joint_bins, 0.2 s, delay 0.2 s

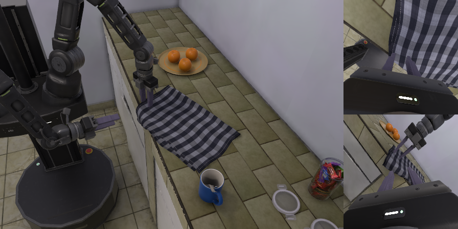R joints -45 62 -8 112 -74 -62 -44, 269 321 71, -30 92 -24, 41 35 84, 46. L joints 53 -10 -13 135 -17 37 62, 171 491 44, 0 0 -100, 90 44 0, 36. Torso joints 568. Camera 1091 252 879, -67 26 -70, 35 94 2

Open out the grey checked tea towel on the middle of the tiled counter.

128 128 128 128 128 128 128 107 130 136 122 130 130 116 120 83 128
